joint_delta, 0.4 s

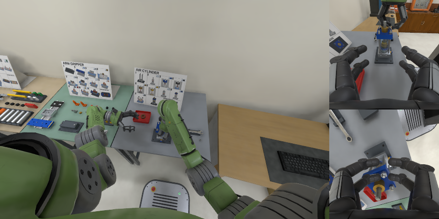R joints -35 -4 45 72 120 148 -1, 427 43 148, -1 0 -100, -91 42 0, 15, tips 18 -15 131, 18 15 131, -18 16 131, -18 -15 130. L joints 39 18 40 12 134 -165 41, 461 258 160, 0 -97 -26, -100 0 0, 72, tips 18 44 147, 18 -44 147, -18 -43 147, -18 44 146. Torso joints 822. Base. Camera 106 12 839, 58 8 -81, 14 -99 0

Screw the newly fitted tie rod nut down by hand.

R503494514488511484413499t500500500i500500500m500500500r500500500 L500500500500500500500499t500500500i500500500m500500500r500500501 B500500500
